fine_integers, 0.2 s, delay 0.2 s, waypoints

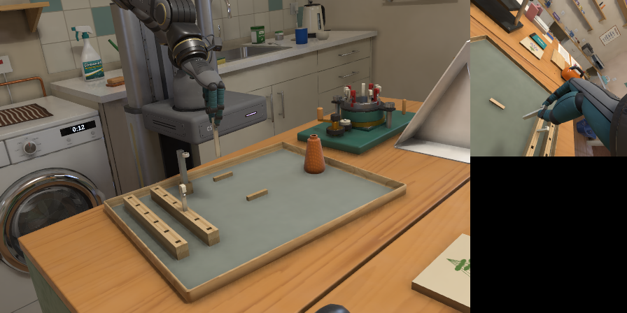R 483 -259 1045, 0 -1 -100, 97 -26 0, 1, tips 13 29 105, 13 49 106, 6 37 54. Base. Camera 1102 -728 1264, -72 59 -36, 66 75 -9
48285,-25886,104517,24871,19124,-54,128,1275,2935,10450,1319,4898,10563,561,3747,5383,0,0,0

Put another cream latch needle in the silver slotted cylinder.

51776,-14203,105497,25844,17635,-38,0,1365,3797,10179,1453,4046,10277,556,3649,5350,-4,90,1
